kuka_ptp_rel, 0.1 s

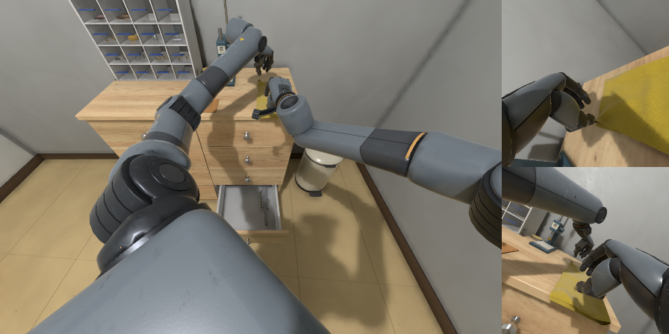R joints 105 3 -102 69 1 -30 129, 541 399 854, 35 56 -75, 57 51 65, 21, tips 17 27 123, 25 65 125, 6 66 125, -14 65 121. L joints 42 64 -12 69 55 -57 -10, 709 582 853, 27 26 -93, -96 10 -25, 21, tips 17 -28 124, 25 -66 124, 6 -65 124, -14 -66 121. Torso joints 414. Camera 104 54 1163, 44 44 -78, 71 -71 0

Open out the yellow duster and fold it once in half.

R: PTP_REL {A1 0.16, A2 1.78, A3 0.40, A4 2.75, A5 -0.04, A6 -0.97, A7 -0.05}
R: GRIP(21.3)
L: PTP_REL {A1 1.00, A2 0.03, A3 -0.56, A4 0.45, A5 -1.47, A6 -2.64, A7 3.72}
L: GRIP(21.3)
